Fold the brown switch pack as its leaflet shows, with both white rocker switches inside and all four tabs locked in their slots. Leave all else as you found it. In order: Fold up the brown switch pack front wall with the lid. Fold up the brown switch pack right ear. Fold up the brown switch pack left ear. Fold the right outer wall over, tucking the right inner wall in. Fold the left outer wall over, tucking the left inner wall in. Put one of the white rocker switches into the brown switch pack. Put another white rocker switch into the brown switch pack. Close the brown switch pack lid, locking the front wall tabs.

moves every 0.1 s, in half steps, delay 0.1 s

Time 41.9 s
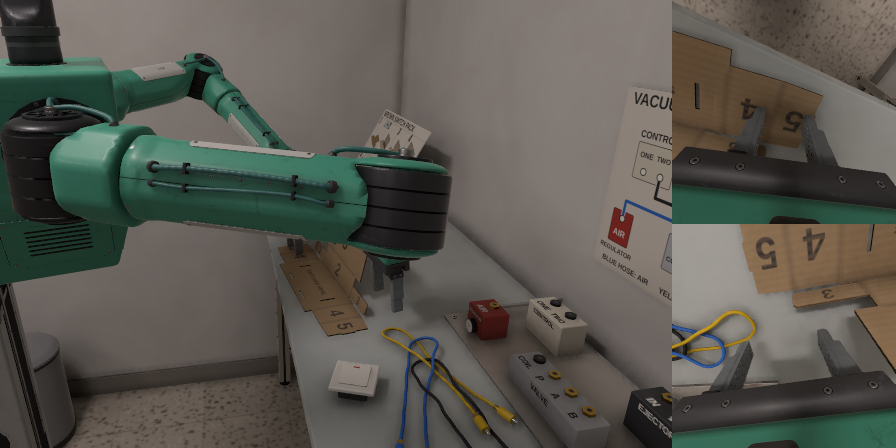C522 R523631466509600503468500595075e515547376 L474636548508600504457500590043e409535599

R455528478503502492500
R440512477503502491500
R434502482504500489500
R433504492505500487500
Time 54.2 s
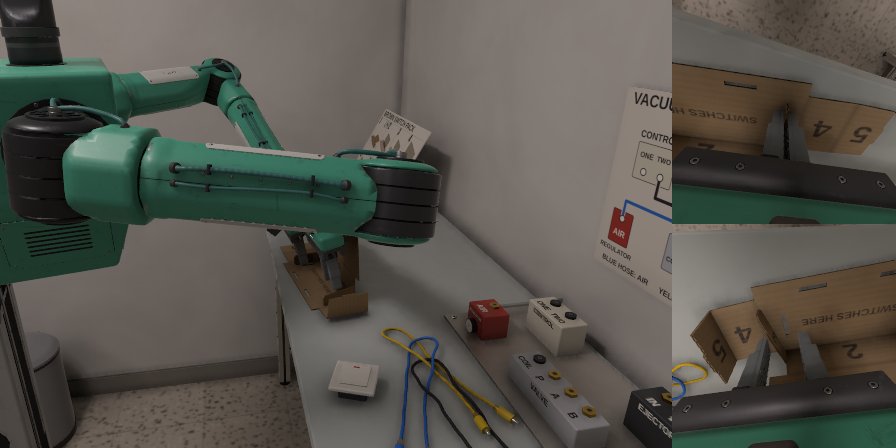C522 R498628486517598506466501594027e517552397 L480636528520598507468500595003e423537590

R501504496
R501510496
R501516498
R501518498
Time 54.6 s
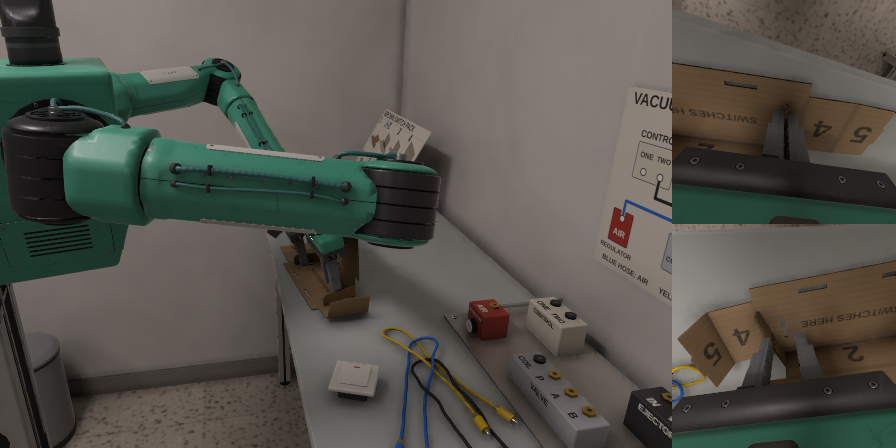C522 R498630486517598506466500594027e517553397 L480636528520598507468500595003e423537590

R501520498
R501522496
R502522494499500502495
hold
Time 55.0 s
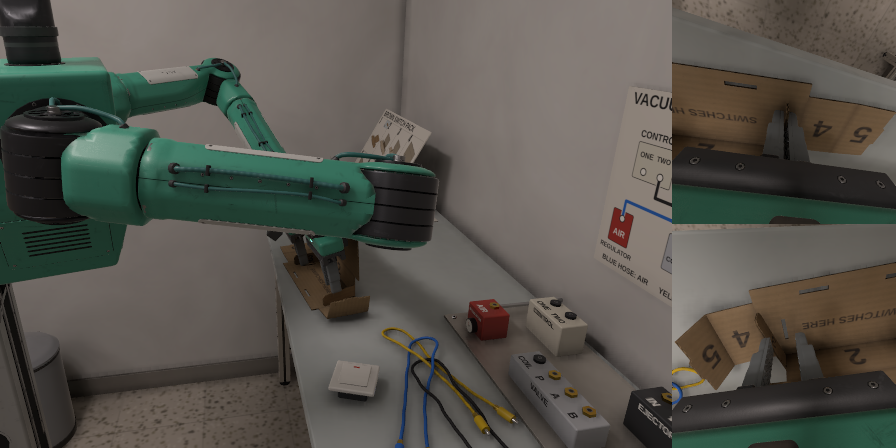C522 R498630486518598506466501594025e517553397 L480636528520598507468500595003e423537590

R502522494501500503496
R503520492
R502520494502500501497
R502520494
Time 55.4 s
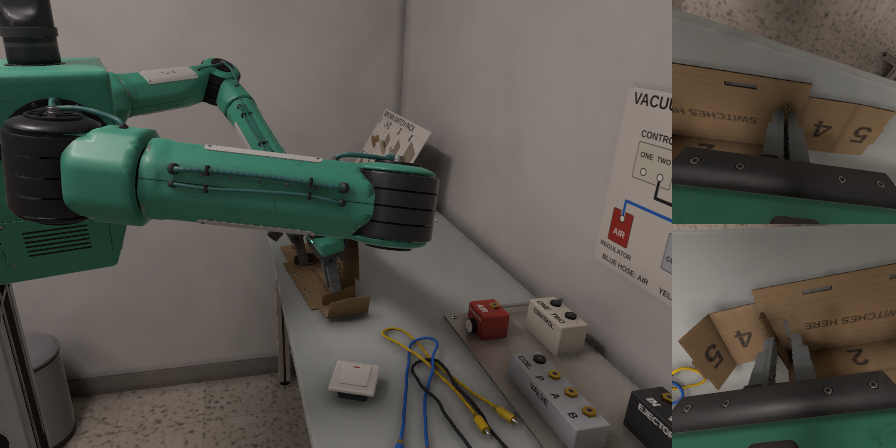C522 R498631485517598505465501594015e517553396 L480636528520598507468500595003e423537590

hold
R501520496497502501500
R501522498494502500500
R501522498492500497500
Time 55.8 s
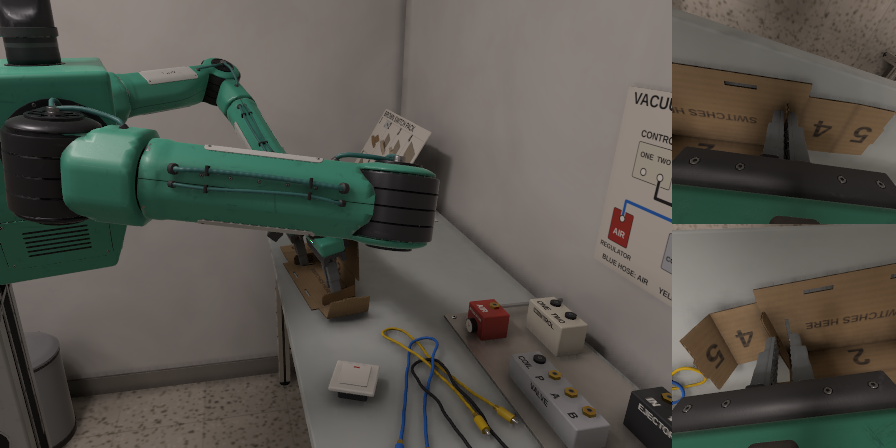C522 R498631485518598504466502594015e517553398 L480636528520598507468500595003e423537590

R500522500491500497503
hold
R501522498496500501503
R501522498
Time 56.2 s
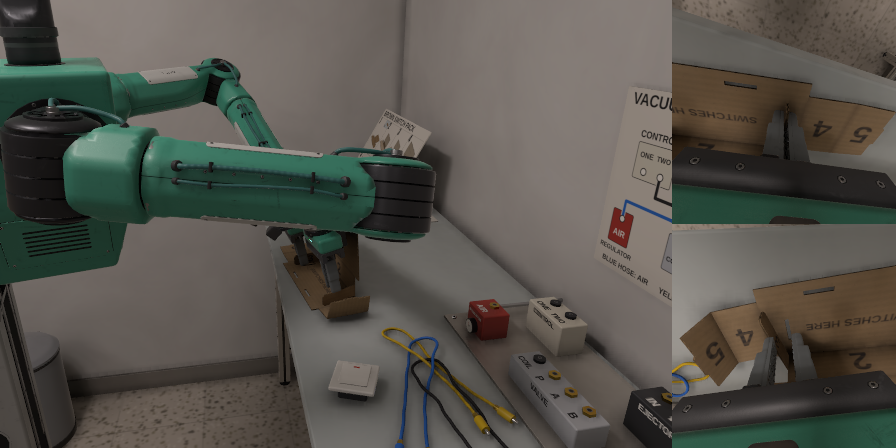C522 R498631485520598498466509594021e516552402 L480636528520598507468500595003e423537590

R501522498500500500500
R500522500500500500500
R500524500499500502503
R500526500503500503500
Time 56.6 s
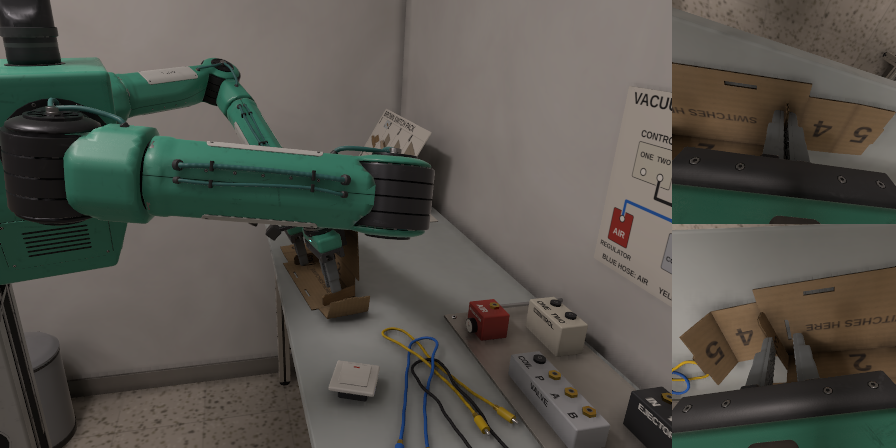C522 R498631486521598496466511593025e516552403 L480636528520598507468500595003e423537590

R500526500506500502504
R500526500508500503500
R501526498509500505500
R501526496
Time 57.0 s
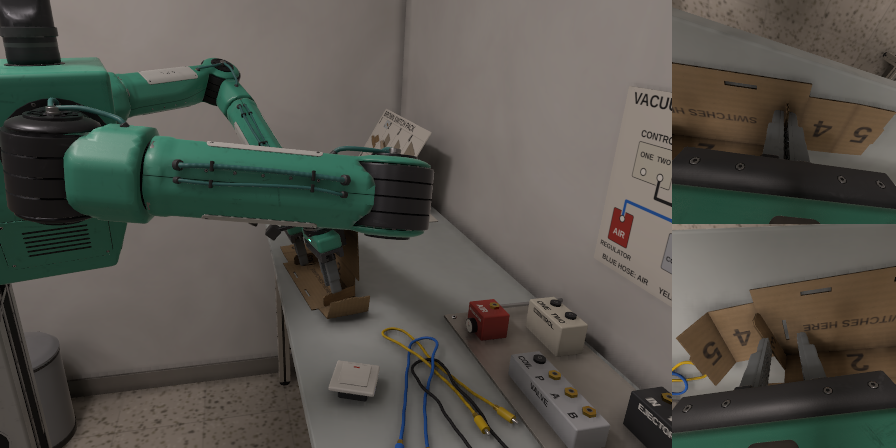C522 R498631486521598498466509594030e516553402 L480636528520598507468500595003e423537590

hold
hold
R502488494
R505452487507500504491
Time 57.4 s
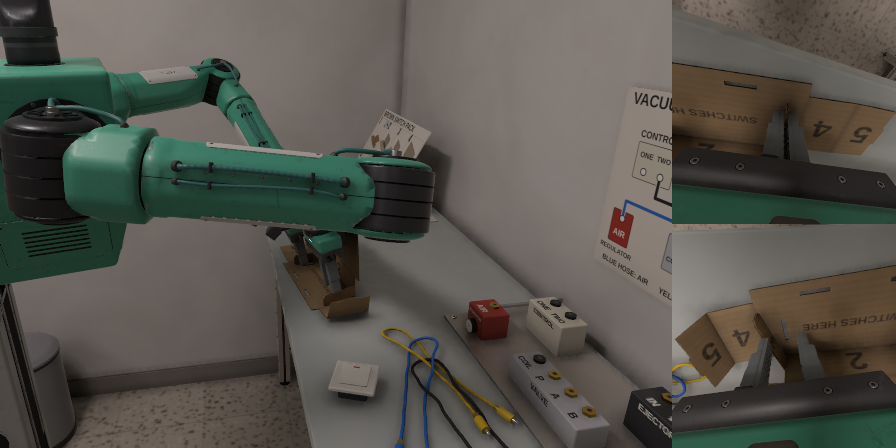C522 R498631486520598500466507594029e517552401 L480636528520598507468500595003e423537590

R514436460516500503500
R525450428522500503488
R534474408521500505500
R535492404517500506497
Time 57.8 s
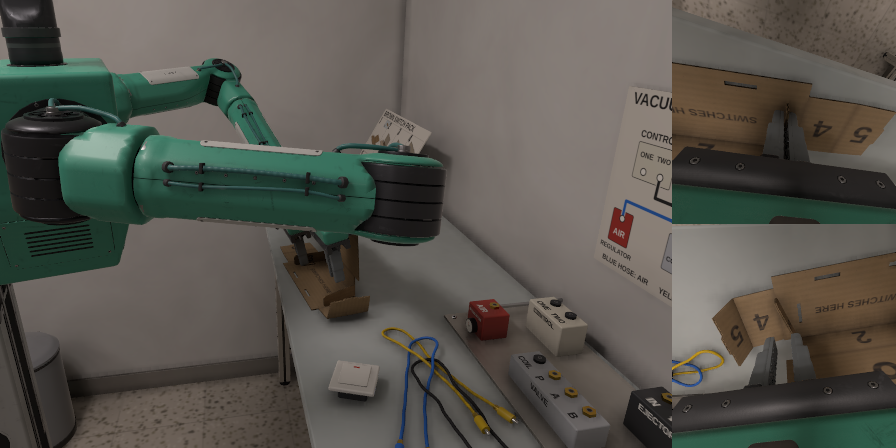C522 R502620475517598511466496594017e515548377 L480636528520598507468500595003e423537590

R534508406513500505500
R531522417511500504500
R515554457508500503500e478518448
R499582502
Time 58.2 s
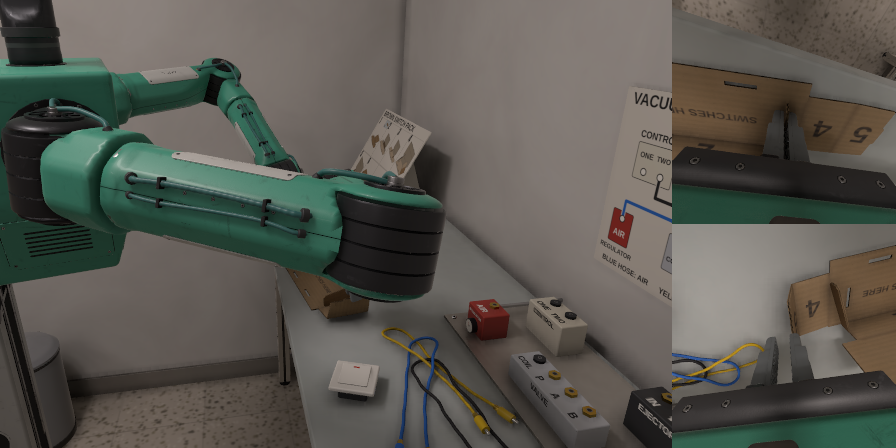C522 R509623457514597521466485593014e508550355 L480636528520598507468499595003e423537590

R490574530
R488548534
R489522526500500500500
R492506518501500503500
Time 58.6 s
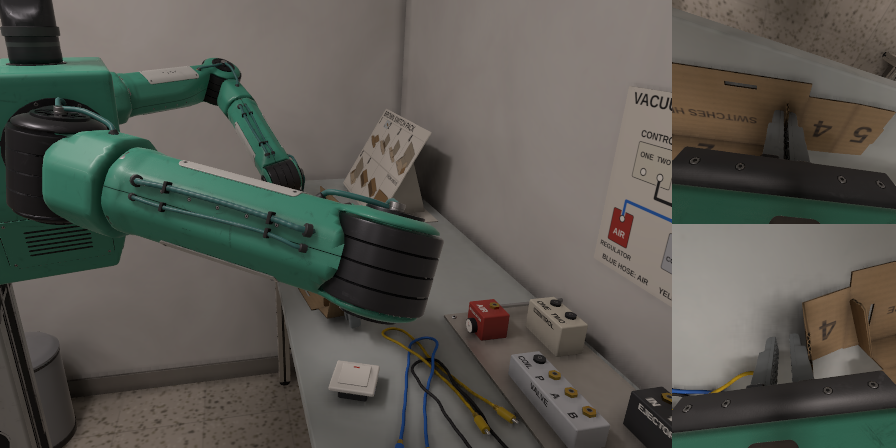C522 R507636462514597521466485593014e510556363 L480636528520598507468499595003e423537590

R493492514507500504500
R492482516515500505500
R490472524525500508500
R486468533530498512500
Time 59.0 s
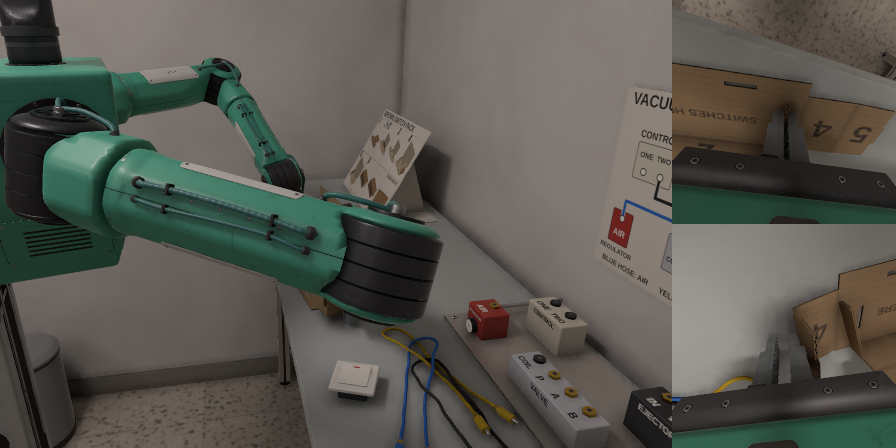C522 R506634464511596527467478592012e509556359 L480636528520598508468499595003e423537590

R482470547530498512500
R479478554524498510500
R478484558514500507500
R479486556
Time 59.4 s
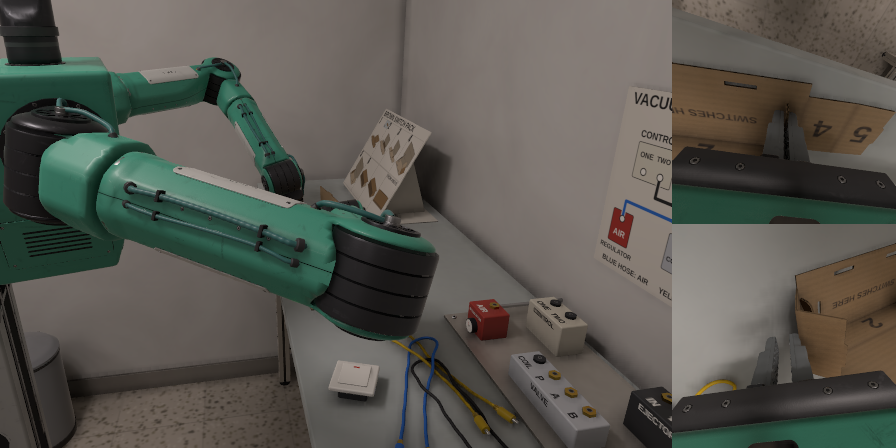C522 R503629473503590544469459586014e509558360 L480636528520598507468499595003e423537590

R481480550e518494551
R483474543498498499512e517488548
R487484531485500495500
R490502522472500488516
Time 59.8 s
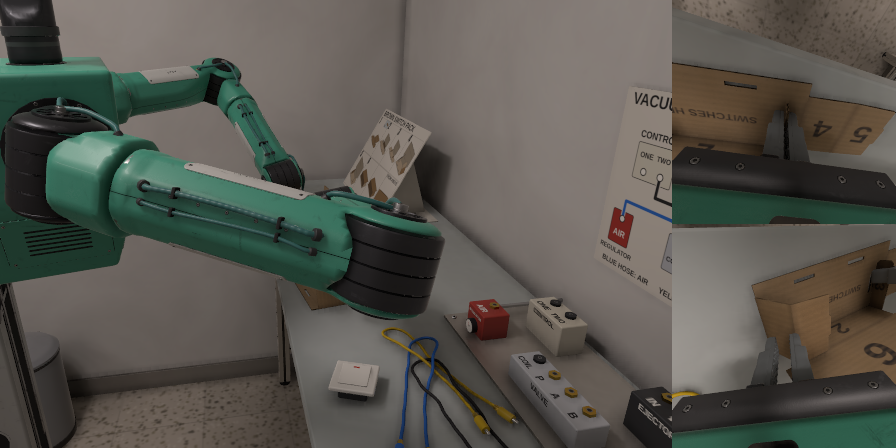C522 R499625483503590543469460586026e513556371 L480636528520598507468499595003e423537590

R494512517467500486500
R495516513463500485500
R496514507462502487500
R497510503464502488489
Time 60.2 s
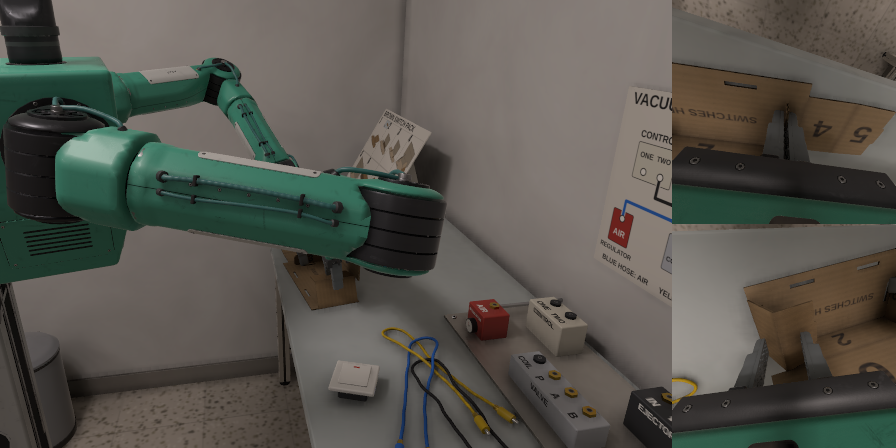C522 R498627486512597520466486593038e516553390 L480636528520598507468499595003e423537590

R501510498477500492500
R501508496
R502506494498500499500
hold
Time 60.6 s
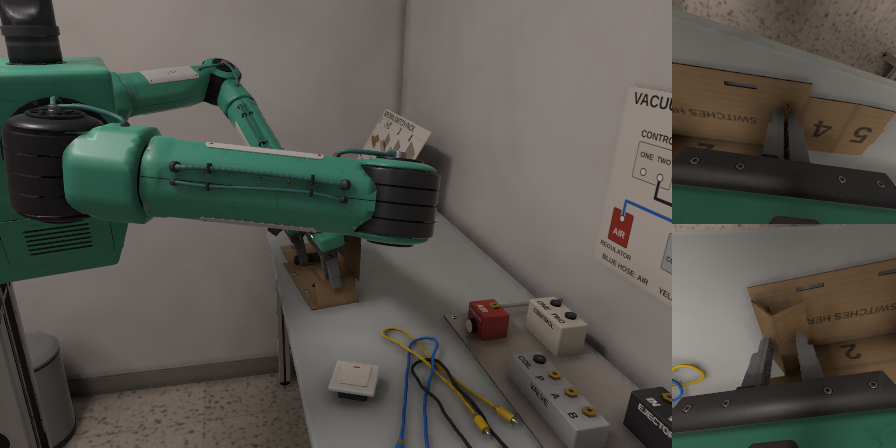C522 R498629486517598506466500594027e517552397 L480636528520598507468500595003e423537590

hold
hold
hold
hold
R501510498
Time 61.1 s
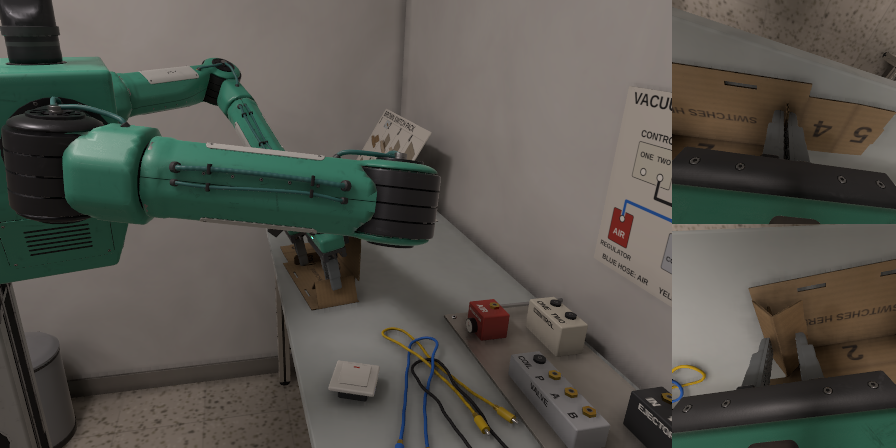C522 R498629486517598506466500594027e517552397 L480636528520598507468500595003e423537590

R501518498
R501522496
R501518496
R501516496
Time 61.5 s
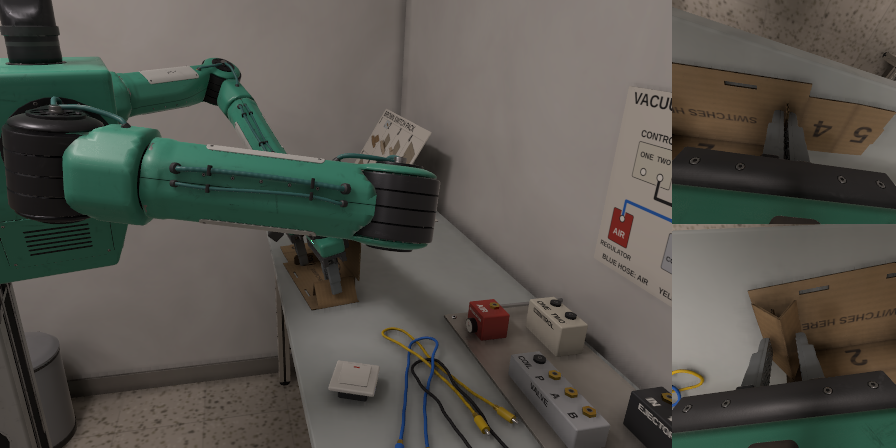C522 R498631486517598506466500594028e516553397 L480636528520598507468500595003e423537590

R501514496500500500492
R502512494
R503512492500500500490
R503512492
